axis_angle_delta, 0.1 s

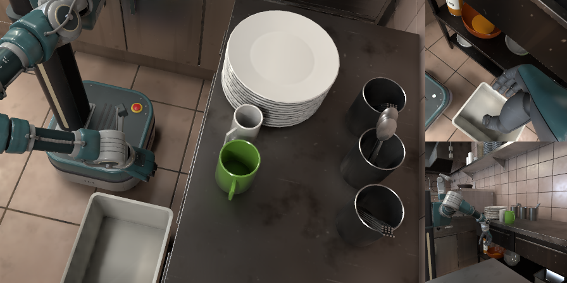R 278 -346 323, -39 17 -90, 91 19 -36, 49, tips 15 15 125, 21 79 125, 4 79 125, -12 79 122, -28 82 109. Camera 505 -822 1485, -2 45 -89, 98 20 8

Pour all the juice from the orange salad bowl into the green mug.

position: 0.1 1.1 -5.4; rotation: 0.31 -0.90 0.30 8.3; thumb: 0.0 0.0 0.0; index: 0.0 0.0 0.0; middle: 0.0 0.0 0.0; ring: 0.0 0.0 0.0; little: 0.0 0.0 0.0
